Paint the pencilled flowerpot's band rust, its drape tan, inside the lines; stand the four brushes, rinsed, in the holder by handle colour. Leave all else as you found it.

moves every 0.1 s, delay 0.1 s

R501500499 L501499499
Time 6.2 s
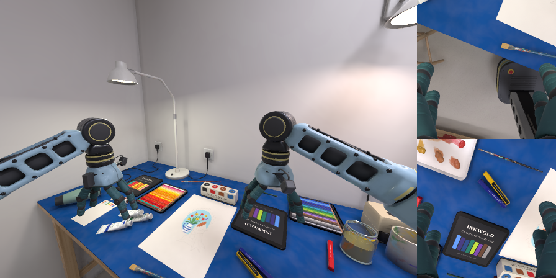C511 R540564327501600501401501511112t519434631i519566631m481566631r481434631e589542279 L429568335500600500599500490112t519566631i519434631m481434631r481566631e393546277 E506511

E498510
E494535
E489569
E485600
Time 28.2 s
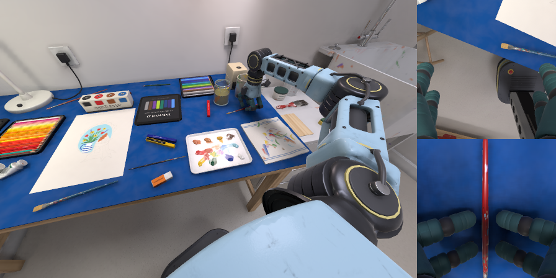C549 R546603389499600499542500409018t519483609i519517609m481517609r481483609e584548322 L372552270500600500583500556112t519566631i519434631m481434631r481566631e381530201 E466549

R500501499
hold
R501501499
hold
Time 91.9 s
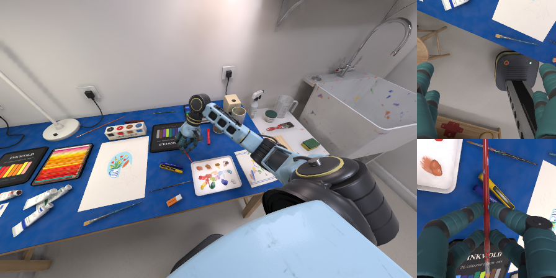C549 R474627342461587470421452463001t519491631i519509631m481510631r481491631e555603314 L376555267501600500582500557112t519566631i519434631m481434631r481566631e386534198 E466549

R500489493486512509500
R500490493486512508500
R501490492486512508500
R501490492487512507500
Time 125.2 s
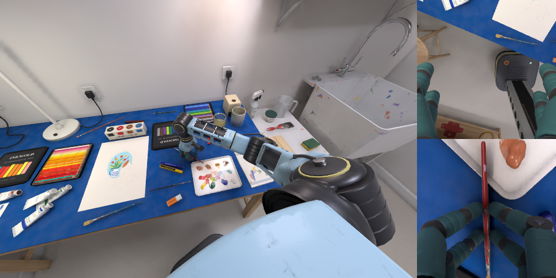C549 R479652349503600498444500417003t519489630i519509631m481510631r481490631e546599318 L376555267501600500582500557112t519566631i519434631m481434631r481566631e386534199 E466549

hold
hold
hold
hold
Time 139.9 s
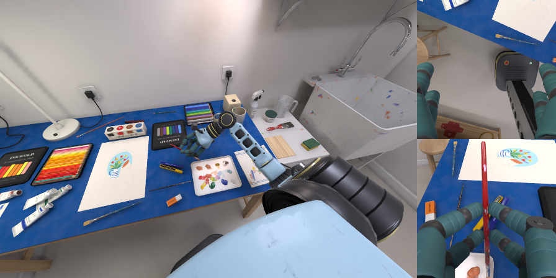C549 R477623336421557475470500595003t519490630i519509631m481510631r481490631e568615293 L376555267500600500582500557112t519566631i519434631m481434631r481566631e386534199 E466549

hold
R501499499500501501500
R502498498500502502500
R503498498499503503500
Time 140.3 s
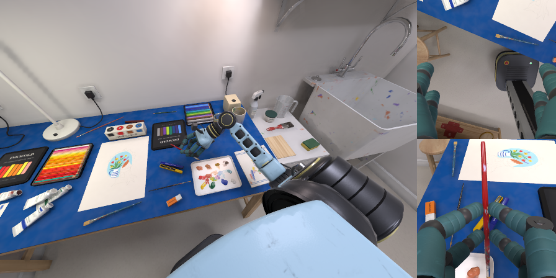C549 R477623336421556475470500596003t519490630i519509631m481510631r481490631e568615292 L376555267501600500582500557112t519566631i519434631m481434631r481566631e385534199 E466549

R504497497499504504500
R504497497499504505500
R503497497499504506500
R503497497498504506500
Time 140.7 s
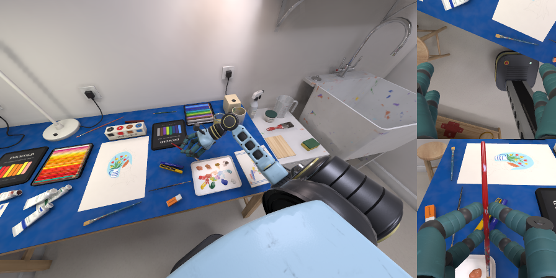C549 R478622335418552478475500597003t519490630i519509631m481510631r481490631e569616289 L376555267501600500582500557112t519566631i519434631m481434631r481566631e385534199 E466549

R504497497498505506500
R504498497499505505500
R504499498499505505500
R504498498499504506500
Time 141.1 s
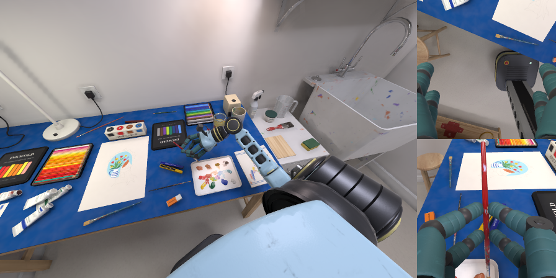C549 R479621334413547482480500598003t519490630i519509631m481510631r481490631e570617284 L376555267501600500582500557112t519566631i519434631m481434631r481566631e386534199 E466549

R505498498499504506500
R506497497499504506500
R505498497499504506500
R505498497499504506500
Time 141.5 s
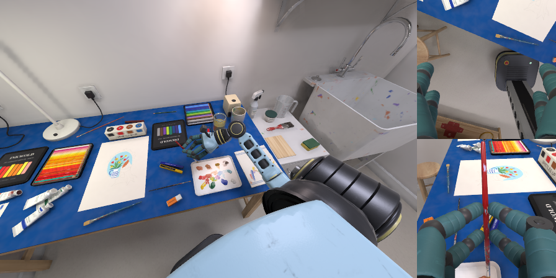C549 R480620334410540486485500599003t519490630i519509631m481510631r481490631e571618279 L376555267501600500582500557112t519566631i519434631m481434631r481566631e385534199 E466549

R504499497500504506500
R505499497500504506500
R506499498500504506500
R506499497499504506500
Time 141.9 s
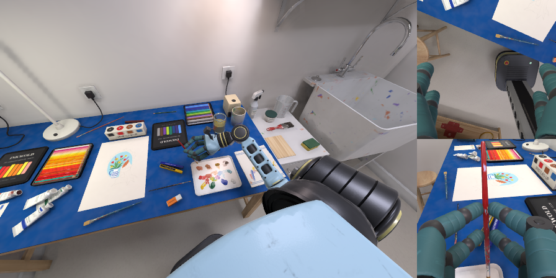C549 R481620333406534490489500599003t519490630i519509631m481510631r481490631e571619274 L376555267501600500582500557112t519566631i519434631m481434631r481566631e385534199 E466549

R506498498499504506500
R505499498499504506500
R505499498500504506500
R506500497500504506500
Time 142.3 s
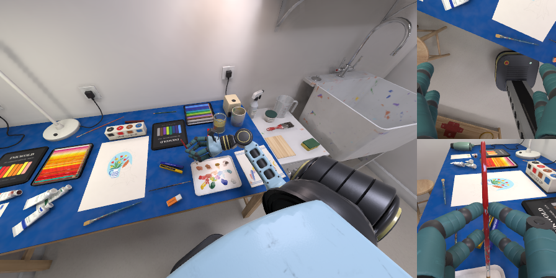C549 R483619333404527494494500600003t519490630i519509631m481510631r481490631e571620269 L376555267501600500582500557112t519566631i519434631m481434631r481566631e385534199 E466549

R506500498500504506500
R507500498500504506500
R506499498500503506500
R507499498500503506500
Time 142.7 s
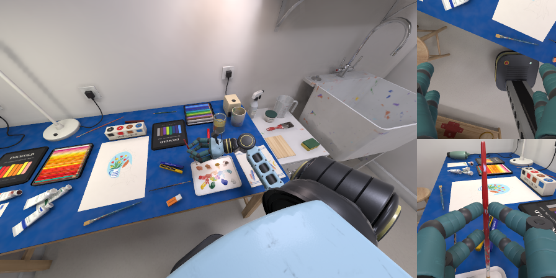C549 R485619332402521499499500600003t519490630i519509631m481510631r481490631e570620264 L376555267501600500582500557112t519566631i519434631m481434631r481566631e385534199 E466549

R507499498500503506500
R507499498500504506500
R507499498500504506500
R507500497500503506500
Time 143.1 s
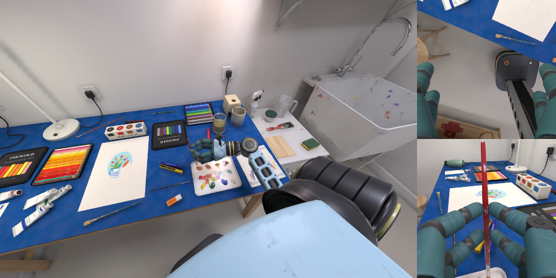C549 R487619332401514503503500600003t519490630i519509631m481510631r481490631e569620259 L376555267501600500582500557112t519566631i519434631m481434631r481566631e385534199 E466549

R507500497501503506500
R507500498501503506500
R507500498501503506500
R507500499500503506500
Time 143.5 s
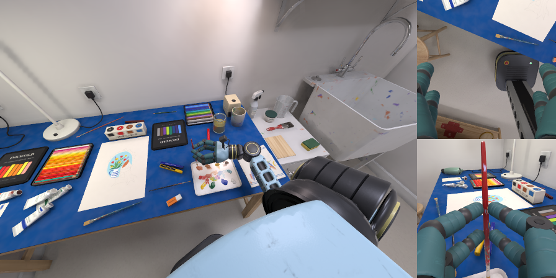C549 R489619331400507506506500600003t519490630i519509631m481510631r481490631e568620255 L376555267501600500582500557112t519566631i519434631m481434631r481566631e385534199 E466549

R506500498500502505500
hold
R503500498500501502500
hold
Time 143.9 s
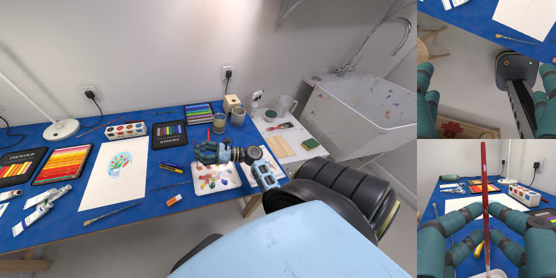C549 R491619331400502509509500600003t519490630i519509631m481510631r481490631e567620253 L376555267501600500582500557112t519566631i519434631m481434631r481566631e385534199 E466549

hold
hold
R501501500
R502502501
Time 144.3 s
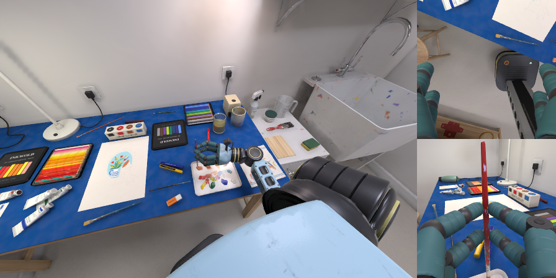C549 R491619331400502509509500600003t519490630i519509631m481510631r481490631e567620252 L376555267501600500582500557112t519566631i519434631m481434631r481566631e385534199 E466549

R502503501
R503505501
R503506501
R503507501
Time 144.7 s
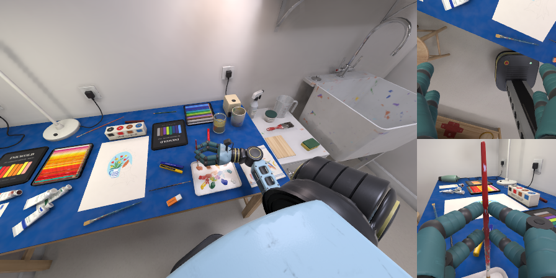C549 R491621332400502509509500600003t519490630i519509631m481510631r481490631e567620253 L376555267501600500582500557112t519566631i519434631m481434631r481566631e385534199 E466549

R503507501
R502507501
R502506501
R501505500t500502500m500495498r500504499
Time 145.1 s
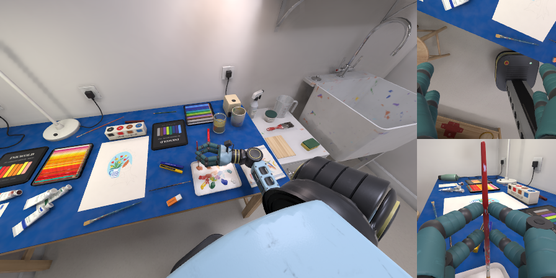C549 R492623332400501509509500600003t519490630i519509631m481510631r481490631e566620253 L376555267501600500582500557112t519566631i519434631m481434631r481566631e385534199 E466549

R501504500
R501503500
hold
hold
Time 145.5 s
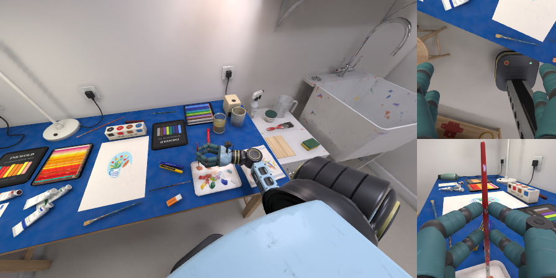C549 R492624332400501509509500600003t519489631i519509631m481510631r481490631e566620253 L376555267501600500582500557112t519566631i519434631m481434631r481566631e385534199 E466549

hold
R501500500
R500500501
R499501501
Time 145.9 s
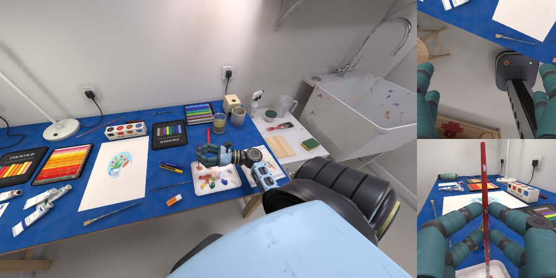C549 R492624332400502509509500600003t519489631i519509631m481510631r481490631e566620253 L376555267501600500582500557112t519566631i519434631m481434631r481566631e385534199 E466549

R498501500
R498500498
R498499497
R500499496
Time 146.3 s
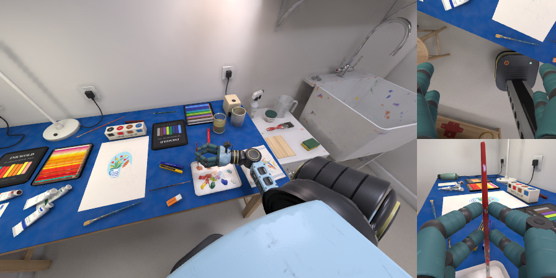C549 R491625332400502509509500600003t519489631i519509631m481510631r481490631e566620253 L376555267501600500582500557112t519566631i519434631m481434631r481566631e385534199 E466549

R501499496
R503500496
R503500497
R504500498
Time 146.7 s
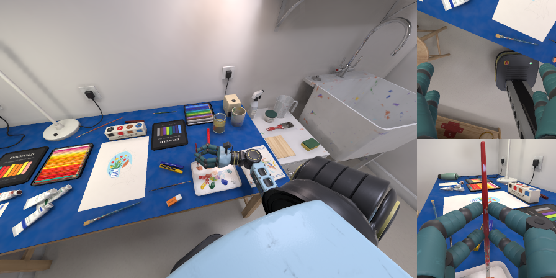C549 R491625331400502509509500600003t519489631i519509631m481510631r481490631e566620252 L376555267501600500582500557112t519566631i519434631m481434631r481566631e385534199 E466549

R504500499
hold
hold
hold
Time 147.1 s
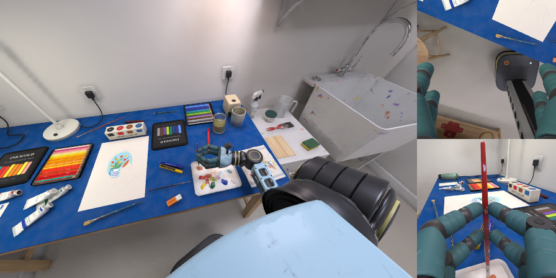C549 R492625331400502509509500600003t519489631i519509631m481510631r481490631e566620252 L376555267501600500582500557112t519566631i519434631m481434631r481566631e385534199 E466549

R501496500
R500492500
R500486500
R500481500
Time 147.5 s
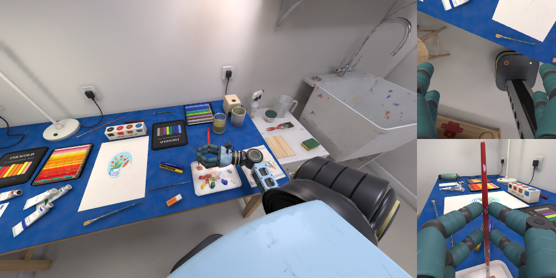C549 R492623331400502509509500600003t519489631i519509631m481510631r481490631e567620252 L376555267501600500582500557112t519566631i519434631m481434631r481566631e385534199 E466549

R500482500
R499486499501499501500
R496492499
R492495499500498501500
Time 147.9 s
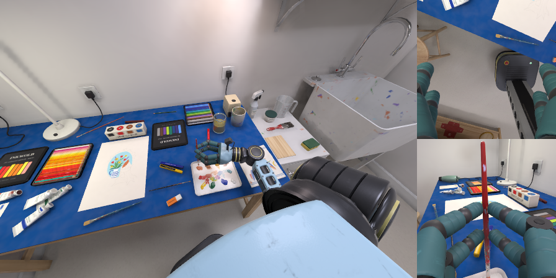C549 R491618331400501509509500600003t519489631i519509631m481510631r481490631e567620253 L376555267500600500582500557112t519566631i519434631m481434631r481566631e385534199 E466549

R487496499
R483496499500498500500
R478496499
R474497499500498500500
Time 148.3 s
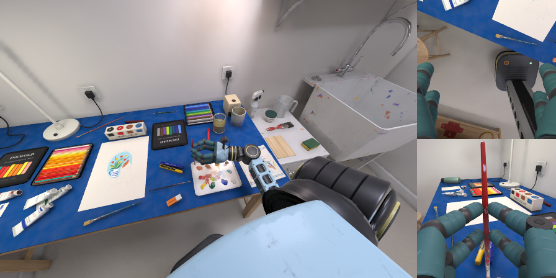C549 R486616331400501506506500600003t519489631i519509631m481510631r481490631e565621255 L376555267500600500582500557112t519566631i519434631m481434631r481566631e385534199 E466549

R471498498
R468499498500498500500
R467500498
R466500498
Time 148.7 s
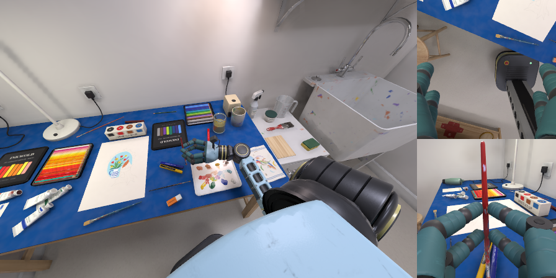C549 R475616330400501504504500600003t519489631i519509631m481510631r481490631e561622258 L376555267500600500582500557112t519566631i519434631m481434631r481566631e385534199 E466549

R465499498500499500500
R464499498500498500500
R463500498
R463500497
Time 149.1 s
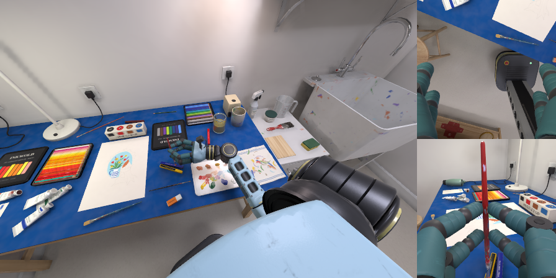C549 R463616330400501502502500600003t519489631i519509631m481510631r481490631e555623262 L376555267500600500582500557112t519566631i519434631m481434631r481566631e386534199 E466549

R465500497500499500500
R466500497500498500500
R469499498
R470499498500498499500
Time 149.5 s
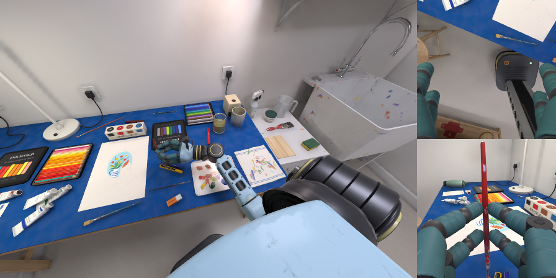C549 R451616329400501501501500600003t519489631i519509631m481510631r481490631e548624265 L376555267500600500582500557112t519566631i519434631m481434631r481566631e386534199 E466549

R472499499
R472500499500499500500
R473501498500499500500
R473501497500498500500
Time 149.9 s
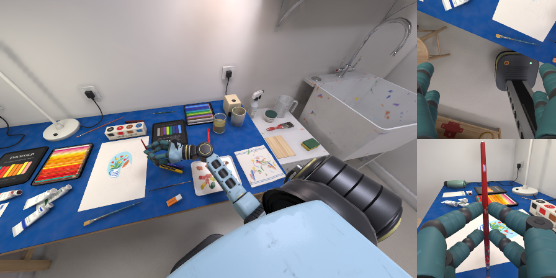C549 R441616329400501499499500600003t519489631i519509631m481510631r481490631e542623269 L376555267500600500582500557112t519566631i519434631m481434631r481566631e386534199 E466549

R473502498
R472502498500498500500
R471502498
R471502498500499500500
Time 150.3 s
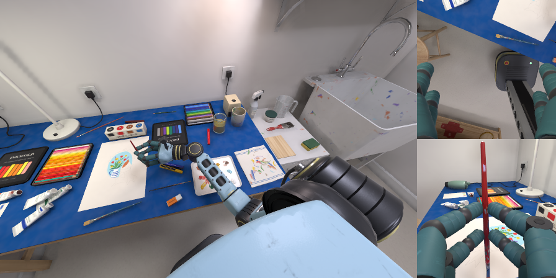C549 R431617328400501497497500600003t519489631i519509631m481510631r481490631e536622272 L376555267500600500582500557112t519566631i519434631m481434631r481566631e386534199 E466549

R473503499
R474502500500499500500
R475502500500498500500t500504498i500496498m500496499r500505498
R474502500
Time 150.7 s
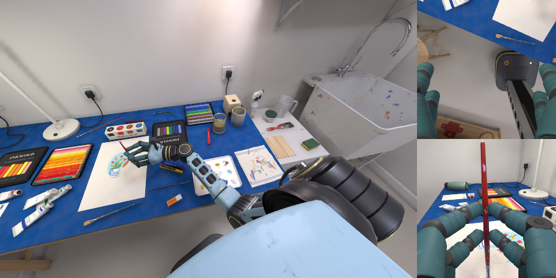C549 R422618328400501495495500600003t519489631i519509631m481510631r481490631e529620275 L376555267500600500582500557112t519566631i519434631m481434631r481566631e386534199 E466549

R473503499500498499500e484492516
R474503499
R475503498500499499500e488491518
R477503498500499500500e489490518
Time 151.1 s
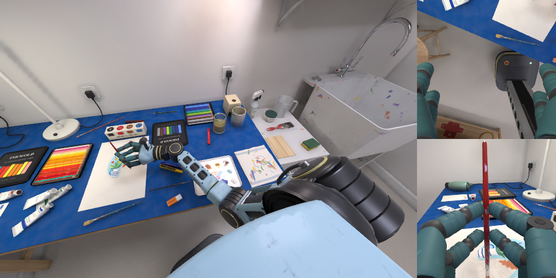C549 R412619327400501493493500600003t519490630i519509631m481510631r481490631e524618280 L376555267500600500582500557112t519566631i519434631m481434631r481566631e386534199 E466549

R481503499
R485503501500499500500
R490502501
R493501500
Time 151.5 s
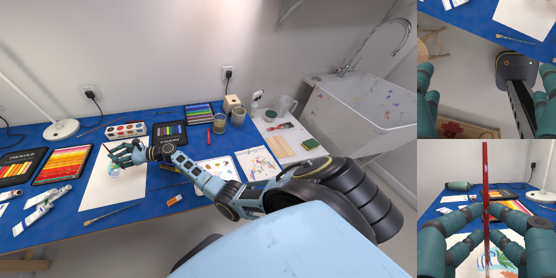C549 R406621327400501492492500600003t519490630i519509631m481510631r481490631e520615284 L376556267501600500582500557112t519566631i519434631m481434631r481566631e386534199 E466549

hold
hold
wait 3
Rt500502499
R502499500
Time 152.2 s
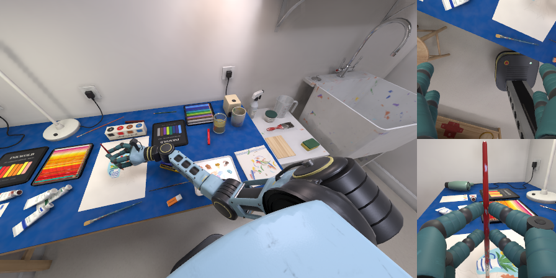C549 R405621327400501491491500600003t519490630i519509631m481510631r481490631e520614284 L376556267501600500582500557112t519566631i519434631m481434631r481566631e386534199 E466549

hold
hold
R501500500
R500502501
R498504501
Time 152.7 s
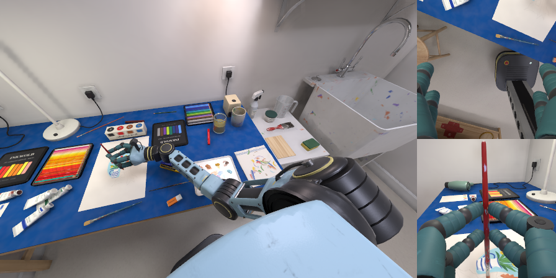C549 R405621327400501492492500600003t519490630i519509630m481510631r481490631e519614284 L376556267501600500582500557112t519566631i519434631m481434631r481566631e386534199 E466549

R497505501
R495506501
R495507501
R494507502
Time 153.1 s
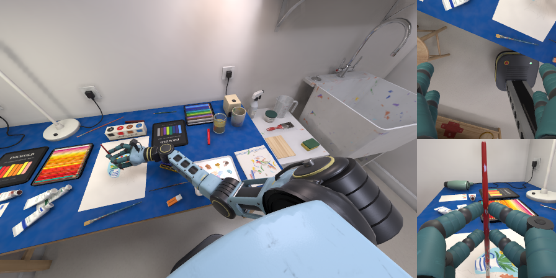C549 R403623328400501491491500600003t519490630i519509630m481510631r481490631e517613285 L376556267501600500582500557112t519566631i519434631m481434631r481566631e386534199 E466549

R494506502e493494508
R495505502
R497503502
hold
